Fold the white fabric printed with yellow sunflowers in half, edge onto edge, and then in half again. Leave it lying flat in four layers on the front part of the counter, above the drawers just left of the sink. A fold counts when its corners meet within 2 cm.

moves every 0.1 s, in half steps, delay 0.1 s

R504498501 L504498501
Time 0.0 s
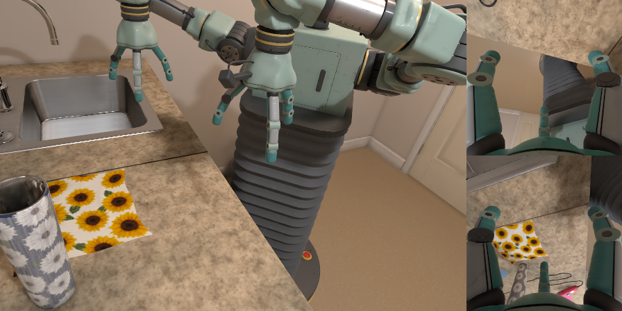C535 R447584440500600500594500466142t500418647i571541647m429541647e422538504 L516575379500600500406500533142t500582647i571459647m429459647e585530376

hold
R501498502
R497498503
R492498506498502499500
R490500507497502497500e500508513
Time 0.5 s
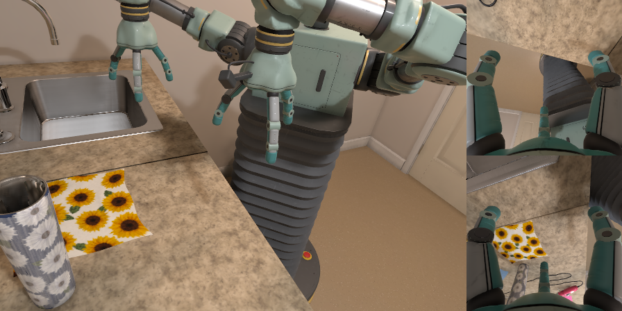C535 R447584440500600500594500466142t500418647i571541647m429541647e421539505 L517575379500600500406500533142t500582647i571459647m429459647e585530376

R485502508497504497500e499510518
R481504509497504495500e500510523
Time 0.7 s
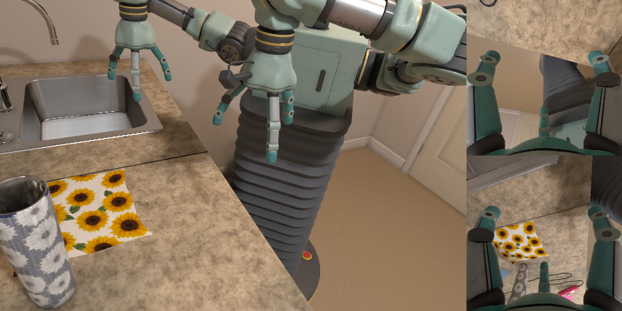C535 R446584441500600499594499466142t500418647i571541647m429541647e421539506 L517575379500600500406500533142t500582647i571459647m429459647e585530376

R478506510495504494500e498518520
R476508512496504493500e499520527
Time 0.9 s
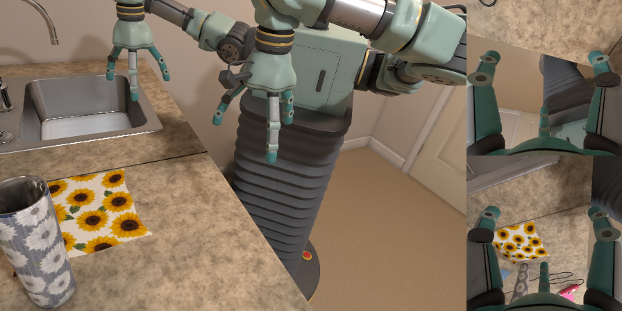C535 R444584441502600498594498465142t500418647i571541647m429541647e421540507 L516575379500600500406500533142t500582647i571459647m429459647e585530376

R473512513494504492500e498528529
R471516513494504492500e498530529
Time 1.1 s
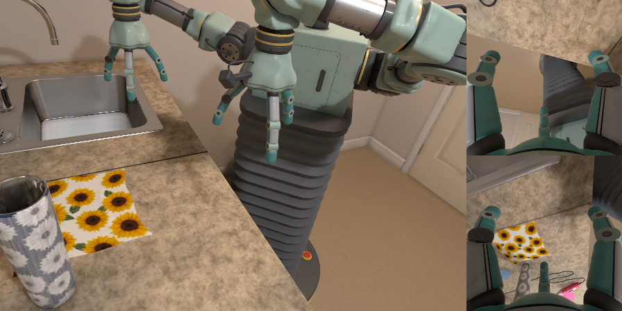C535 R442586442504600497593495464142t500418647i571541647m429541647e421543511 L516575379500600500406500533142t500582647i571459647m429459647e585530376

R469520512493504490500e497538526
R470524510493502490500e496540528
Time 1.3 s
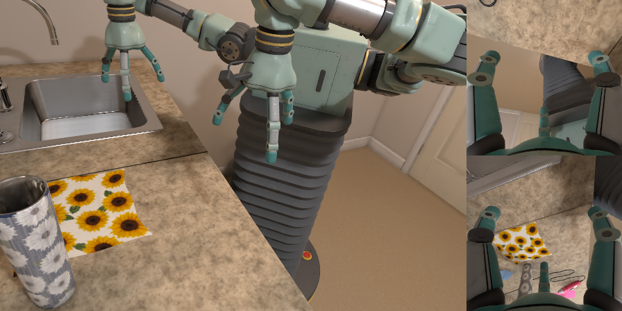C535 R440587443506600495593493463142t500418647i571541647m429541647e421544512 L516575379500600500406500533142t500582647i571459647m429459647e585531376

R471528508491500487500e495548524
R472532504491498487500e494552519
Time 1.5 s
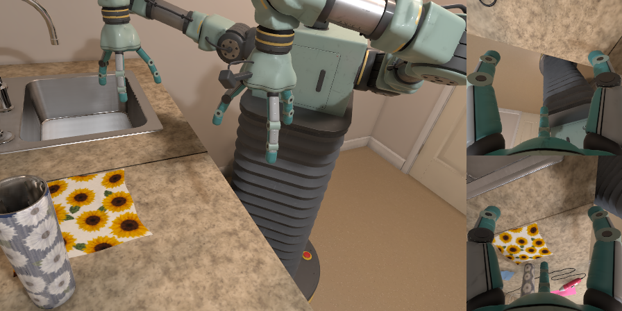C535 R437588443509599493592489462142t500418647i571541647m429541647e421548515 L516575379500600500406500533142t500582647i571459647m429459647e585530376

R475538499490496485500e494556513
R479542494492494485500e493556508
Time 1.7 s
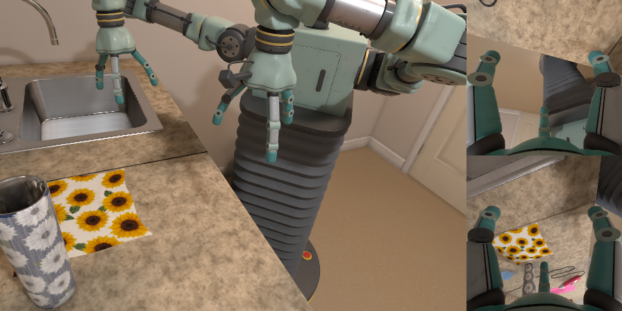C535 R435591444513599491592484463142t500418647i571541647m429541647e420552516 L516575379500600500406500533142t500582647i571459647m429459647e586530376

R482546489490492485500e492562500
R488548484492490485500e492560491
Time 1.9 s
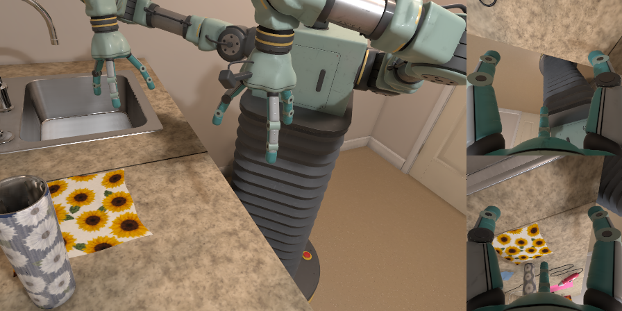C535 R433595443519597488591478465142t500418647i571541647m429541647e420559517 L516575379500600500406500533142t500582647i571459647m429459647e586530376

R494550477489486486500e492562483
R500552471491482487500e491560474 Le496502501
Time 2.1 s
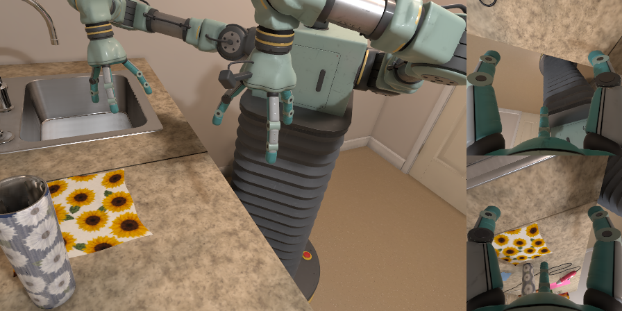C535 R432598442522597486591474467142t500418647i571541647m429541647e419562517 L516575379500600500406500533142t500582647i571459647m429459647e586530376

R505552462491480489500e489564466
R510548453491476489500e489558453
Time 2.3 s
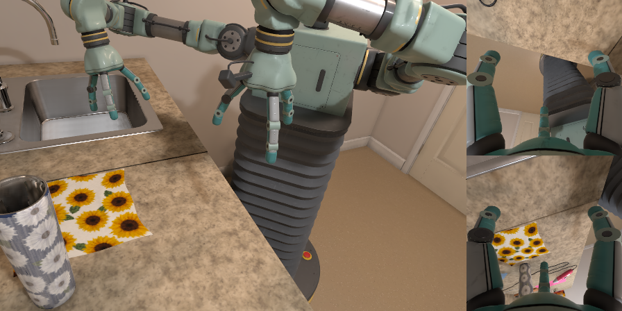C535 R431602439526595485591470472142t500418647i571541647m429541647e419566516 L516575379500600500406500533142t500582647i571459647m429459647e586531376

R514546444490474491500e489554438
R520542439492472493500e490548433
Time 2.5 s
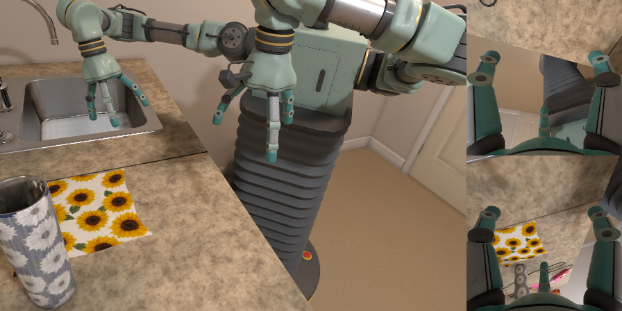C535 R432606436531594484592467478142t500418647i571541647m429541647e418571513 L516575379500600500406500533142t500582647i571459647m429459647e586531376

R523538436492470498500e492536429
R525532434494468500500e493526425
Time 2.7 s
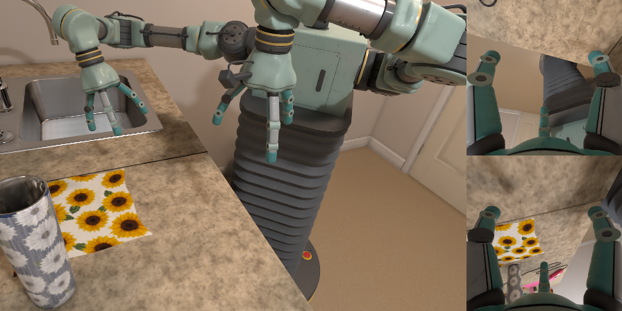C535 R433610431534593485592464486142t500418647i571541647m429541647e417575508 L516575379500600500406500533142t500582647i571459647m429459647e586531376

R526526433493468504500e494514419
R526518433494468507500e495502415 L503498503
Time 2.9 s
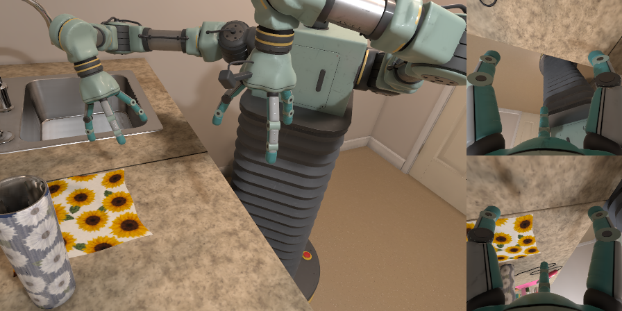C535 R435614425536592486593463497142t500418647i571541647m429541647e416577499 L516575379500600500406500533142t500582647i571459647m429459647e586531376

R523512434495466509500e497494416
R521506435497466512500e499484416
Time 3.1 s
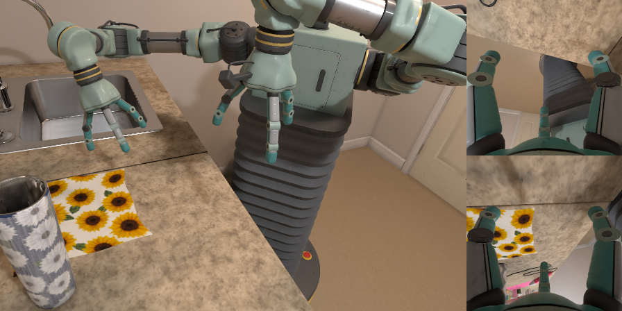C535 R436615421536592488593464503142t500418647i571541647m429541647e416578496 L516575379500600500406500533142t500582647i571459647m429459647e586531376

R518502439498468514500e502478421
R514496444497470516500e503466424
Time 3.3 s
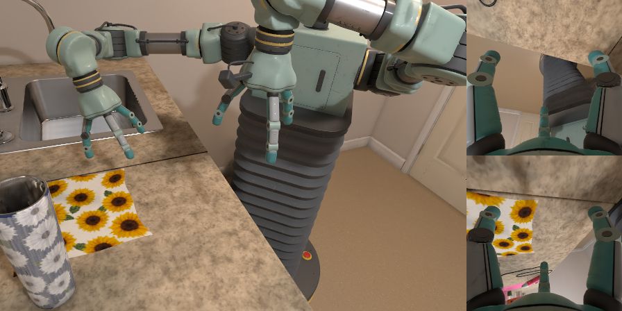C535 R438616415535593490593467513142t500418647i571541647m429541647e416577490 L516575379500600500406500533142t500582647i571459647m429459647e585531376

R509492446499472518500e506464431
R506486452498472520500e507458433
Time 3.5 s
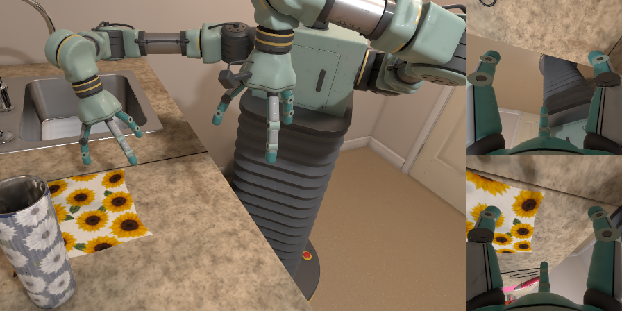C535 R439617410532595493593470521142t500418647i571541647m429541647e416574484 L516575379500600500406500533142t500582647i571459647m429459647e585530376

R500482456500474523500e510454436 Le496502501
R497478462500476523500e510450445 Le498502501
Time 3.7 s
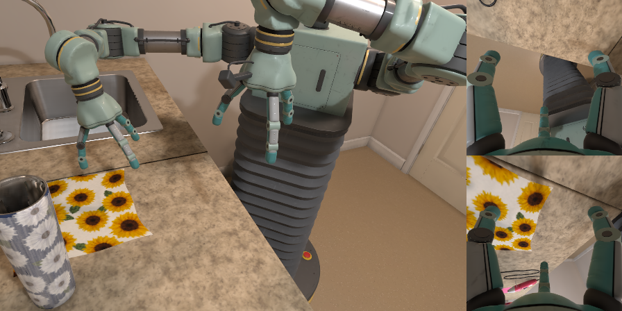C535 R439616405526596495592476530142t500418647i571541647m429541647e417569476 L516575379500600500406500533142t500582647i571459647m429459647e585530376

R491478466500478523500e512448451
R490476470500482521500e512450458
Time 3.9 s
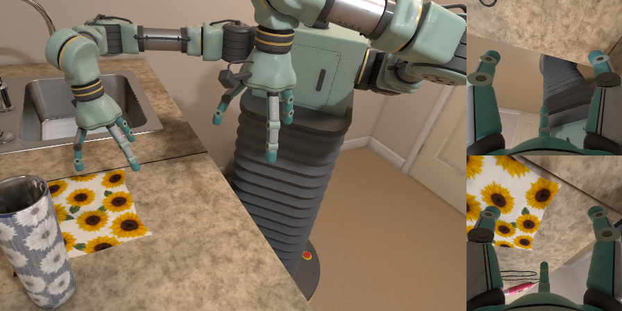C535 R438615402520598497592482536142t500418647i571541647m429541647e418565473 L516575379500600500406500533142t500582647i571459647m429459647e585530376

R486474475500484521500e513450462
R485472479503486520500e513458464
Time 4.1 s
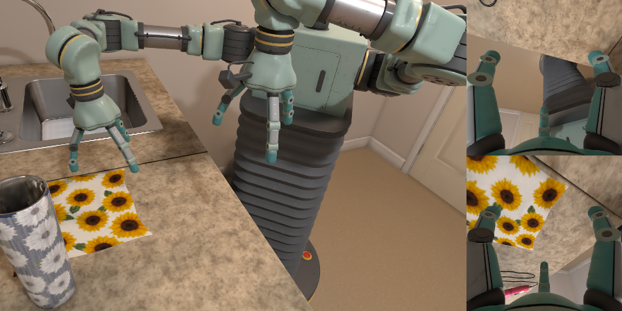C535 R437614400516599498591486540142t500418647i571541647m429541647e418563471 L516575379500600500406500533142t500582647i571459647m429459647e585531376

R486474483501488519500e512458472
R487476486501490517500e512464474
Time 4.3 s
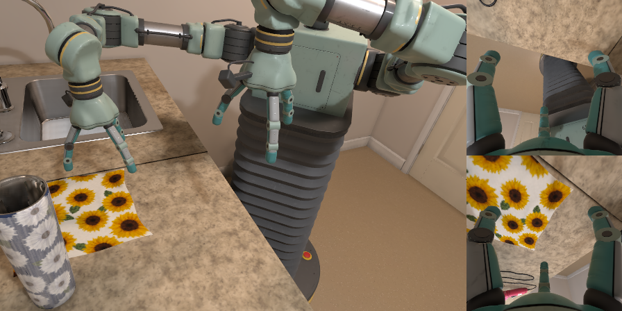C535 R436612398511599499590491544142t500418647i571541647m429541647e419559469 L516575379500600500406500533142t500582647i571459647m429459647e585530376

R489478488500492515500e511470478
R490480493501494511500e509476482
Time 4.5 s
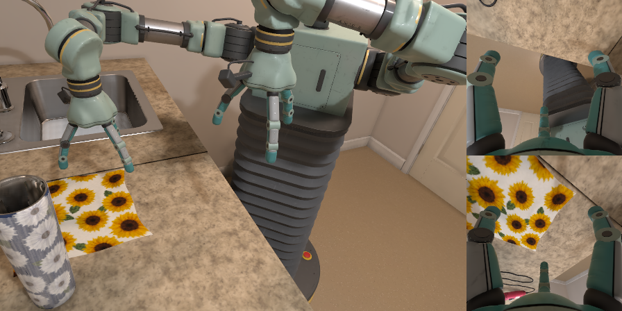C535 R434610397505600499588496547142t500418647i571541647m429541647e420555467 L516575379500600500406500533142t500582647i571459647m429459647e585530376

R493484496502496509500e508480486
R496490499
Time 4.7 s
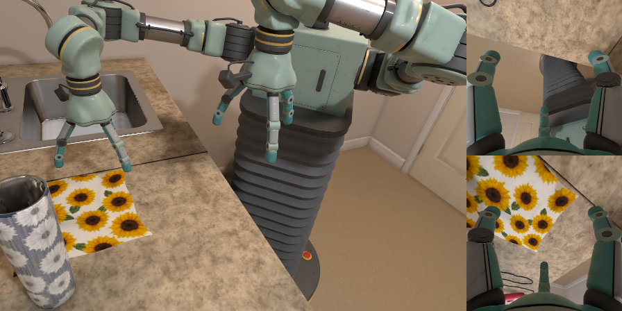C535 R433608396502600500588498548142t500418647i571541647m429541647e421553466 L516575379500600500406500533142t500582647i571459647m429459647e585530376

R500492500501498504500
hold
